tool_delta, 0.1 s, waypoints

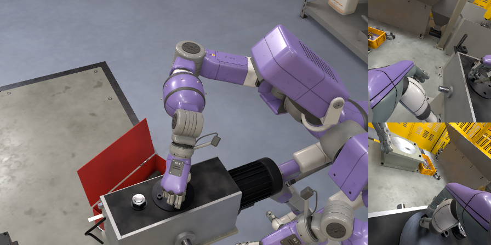R 28 1049 741, -1 100 1, -28 0 -96, 0, tips 24 36 124, 20 60 126, 5 41 119, -10 43 56. L 222 1014 628, -38 66 64, 68 -27 68, 96, tips 15 12 123, 21 -106 124, 4 -106 125, -13 -107 122. Camera 1690, 3 71 70, 100 -4 0

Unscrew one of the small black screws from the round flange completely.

R504504502499500408500t498525490i500477490m501499498r500500500 L500500500500500500500
